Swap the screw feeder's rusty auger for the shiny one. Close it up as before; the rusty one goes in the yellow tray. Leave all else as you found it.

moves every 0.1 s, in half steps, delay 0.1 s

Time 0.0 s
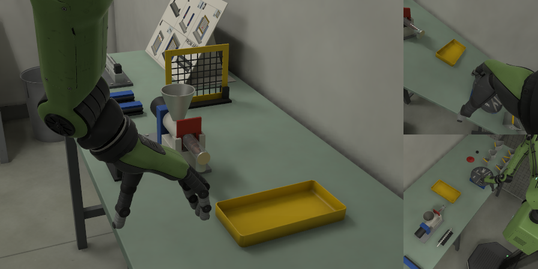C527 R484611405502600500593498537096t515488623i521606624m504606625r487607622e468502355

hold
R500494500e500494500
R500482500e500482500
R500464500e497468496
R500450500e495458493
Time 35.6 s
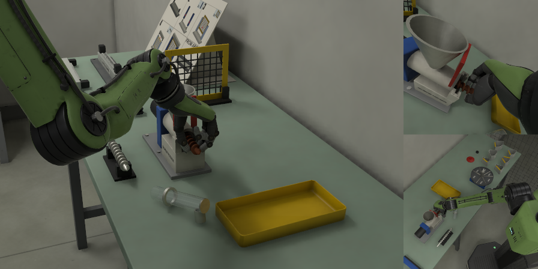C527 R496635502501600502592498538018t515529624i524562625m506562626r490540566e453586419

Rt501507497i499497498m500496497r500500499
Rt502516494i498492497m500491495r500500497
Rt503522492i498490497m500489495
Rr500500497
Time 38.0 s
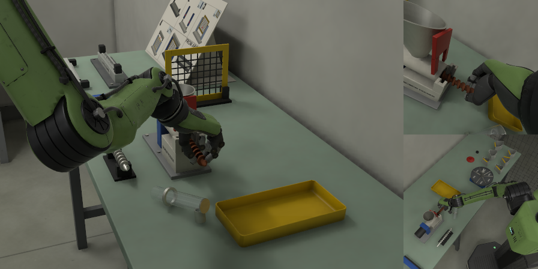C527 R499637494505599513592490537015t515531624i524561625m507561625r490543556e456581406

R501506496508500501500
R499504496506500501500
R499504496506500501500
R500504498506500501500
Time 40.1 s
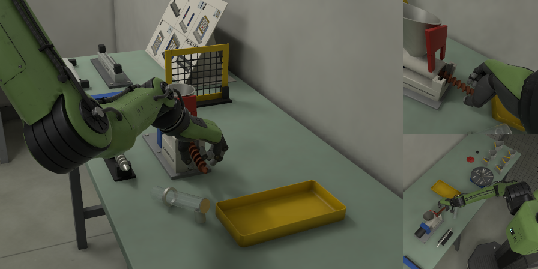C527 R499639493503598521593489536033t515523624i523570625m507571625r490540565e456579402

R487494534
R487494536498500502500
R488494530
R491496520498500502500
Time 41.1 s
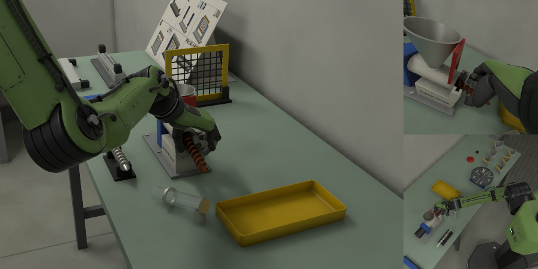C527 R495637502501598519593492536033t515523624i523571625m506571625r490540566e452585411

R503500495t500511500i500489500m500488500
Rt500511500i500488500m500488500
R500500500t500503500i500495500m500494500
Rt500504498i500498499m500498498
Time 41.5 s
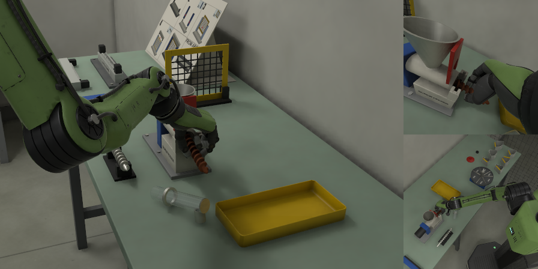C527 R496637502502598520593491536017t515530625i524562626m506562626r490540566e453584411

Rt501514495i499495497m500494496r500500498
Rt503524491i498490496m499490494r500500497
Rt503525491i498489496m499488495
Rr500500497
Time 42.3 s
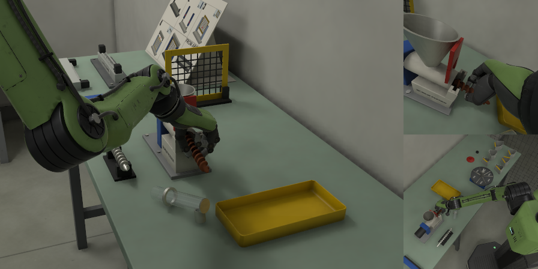C527 R496637501502599516593492537015t515531624i524561625m506561625r490540561e453584411

R503490491490500498500r500501497
R504492489491500497500
R506490485491500497500
R507490479489500496500r500501498
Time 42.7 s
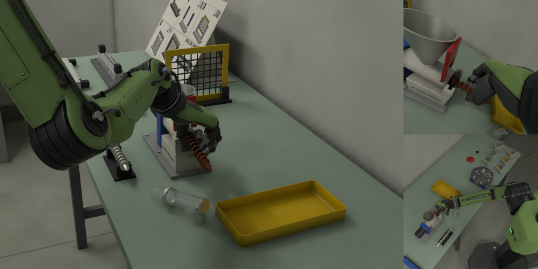C527 R497636499504599509592493537015t515531624i524561625m506561625r490541558e454584412

R508488472491500495500
R509490466493500495500
R515494453499500494500
R522496442501500494500
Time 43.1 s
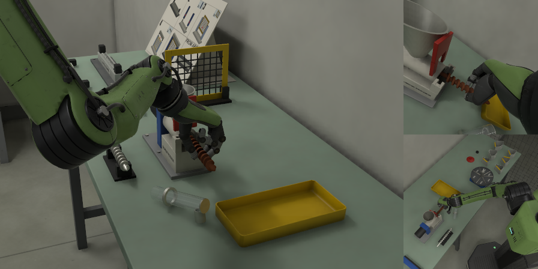C527 R500634492508600503592492538015t515531624i524561625m506561625r490542556e457581408

R523490440503500493500
R520486446503502495500
R525490462502510498500
R529496475502520500500
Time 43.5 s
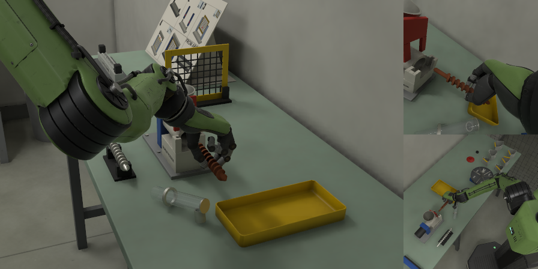C527 R505632479512599505592487536015t515531624i524561625m506561625r490542556e464570396

R532500485500530500500
R533500489500534502500
R530500487502536502500
R526500486502536502500
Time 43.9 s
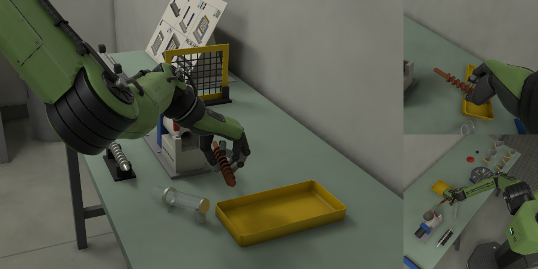C527 R512632477513599503597487518015t515531624i524561625m506561625r490542556e466570398

R522498487500536502500
R521498489498536502500
R519498493498536502500
R517500493500536502500
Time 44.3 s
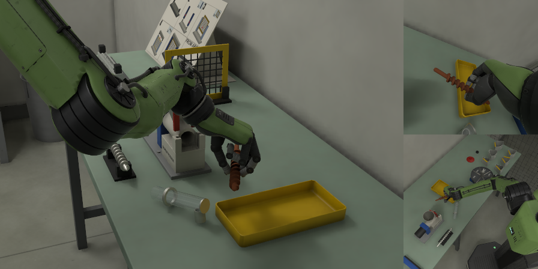C527 R518632474511599500599489488015t515531624i524561625m506561625r490542556e466573404

R517500495500536502500
R517500495499536504500
R516500496499536504500
R516500498499536504500
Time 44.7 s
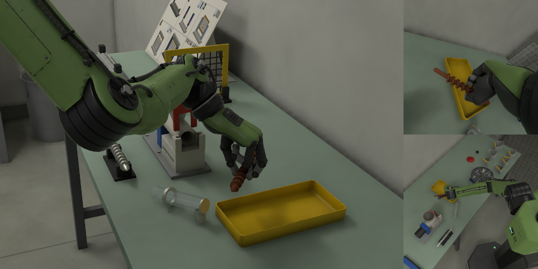C527 R522633473509600497592491462015t515531624i524561625m506561625r490542556e466576412

R518502497499536504500
R522502499499536504500
R522502497499536504500
R524502496498536502500
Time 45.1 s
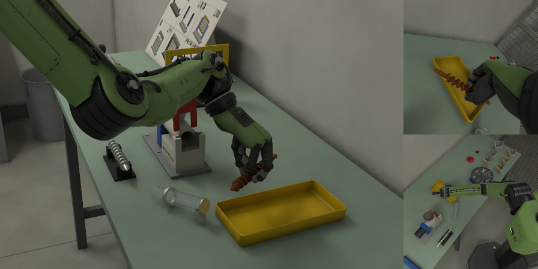C527 R527634472504600494578493438015t515531624i524561625m506561625r490542556e466578423

R527502494500534502500
R531504491500534502500i497488496r500501500
R534504485500536500500
R533502481500534498500
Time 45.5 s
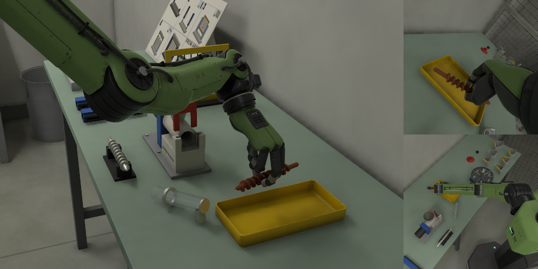C527 R533635471500600494559495420015t515531624i523561625m506561625r490543556e469576434

R531500479502530498500
R525500480502524498500
R514500486502516498500
R505498493500508498500
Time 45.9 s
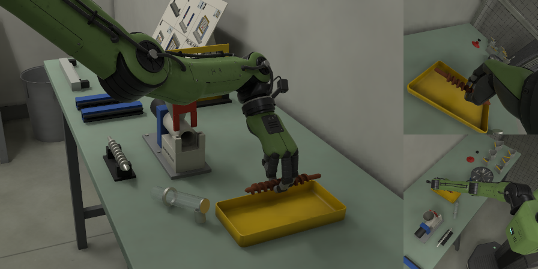C527 R540636467500600494541495409015t515531624i523561625m506561625r490543556e473571443

R502498498
hold
hold
Rt501523492m500489495
hold
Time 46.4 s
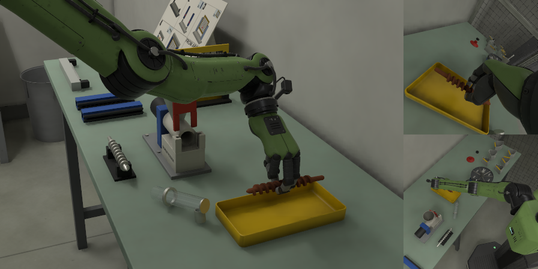C527 R540636466500600494540494408015t515531624i523561625m506561625r490543556e473570444

hold
hold
hold
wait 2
R496512499503502493500
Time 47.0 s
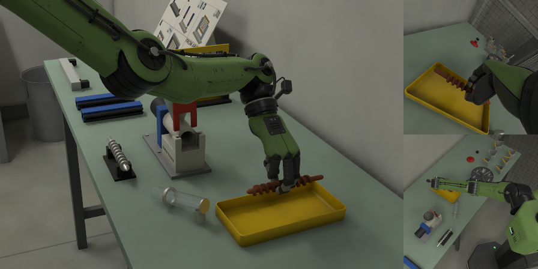C527 R540636466500600494540494408015t515531624i523561625m506561625r490543556e473570444

R489526496506502487500
R487536494506500487500
R491538493509498491500
R493540497507500495500
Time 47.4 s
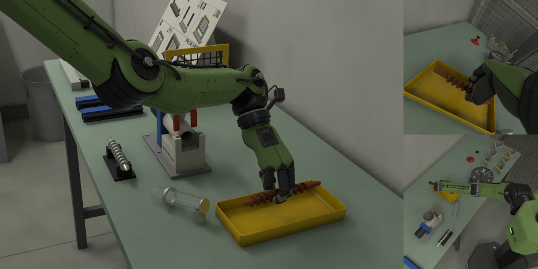C527 R539642465508600498539495408015t515531624i523561625m506561625r490543556e471573440

R496538499506500499500
R498532500506500501500
R500524500
R500514498
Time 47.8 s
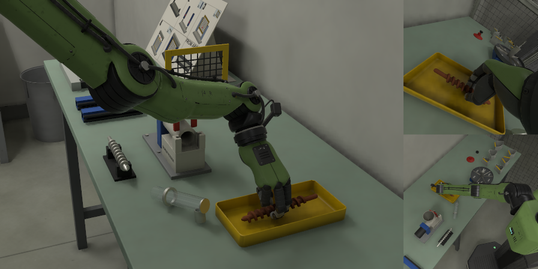C527 R538650465509600503539499408015t514531624i523561625m506561625r490543556e469575441

hold
hold
R498498502
hold
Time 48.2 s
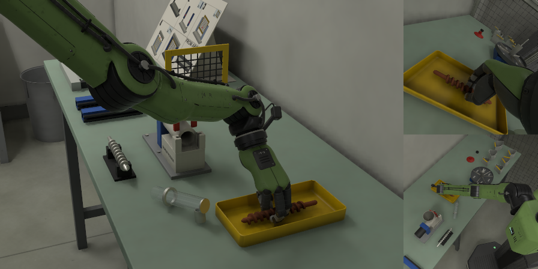C527 R538651464509600503539500408015t515531624i523561625m506561625r490543556e469575442

hold
Rt501518494i499491497m500491496
Rt500506498i500497499m500497499
R500500500t500499500i500501500m500501500
Rt500498500i500502500m500502500
Rt500497500i500504500m500503500
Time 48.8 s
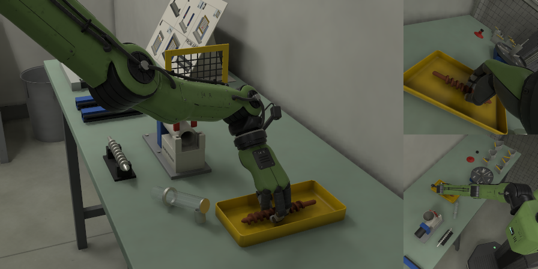C527 R538651464508600503539500408017t514530624i523561625m506561625r490543556e469575442

Rt500496500i500504500m500504500
Rt500493500i500508500m500508500r500498504
Rt501495500r500499505
Ri501505500r500499506
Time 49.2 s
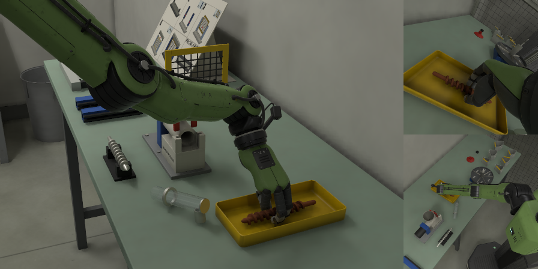C527 R538651464509600503539500408026t514525624i523566625m506566625r490543556e469575442

Rr500499506
R500496500r500499505
R500480500498500498500
R500462502495500497500
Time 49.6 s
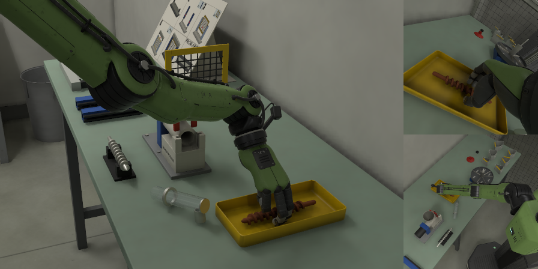C527 R538651464509600503539500408034t515522624i524571625m506571625r490541564e469575441

R500452502493500497500
R497446509494498499500
R478452530496488503500
R455462551499478506500
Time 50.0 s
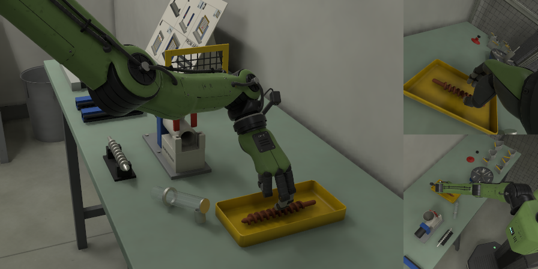C527 R538641465511599499539495408034t515522624i524571625m506571625r490541565e470575438

R440472560501472508500r500499501
R436482558503468510500
R435488554504466512500
R433490551504466512500
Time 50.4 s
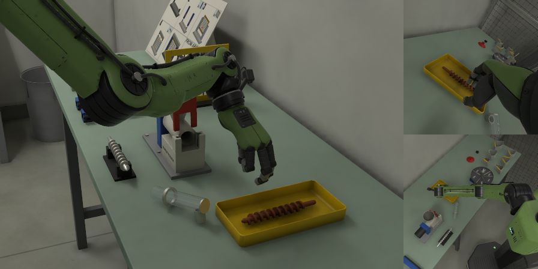C527 R528635475506600501554497416034t515522624i524571625m506571625r490540566e466578434

R430490547504468512500
R428490543504468512500
R427488537504466512500
R428484531503466510500
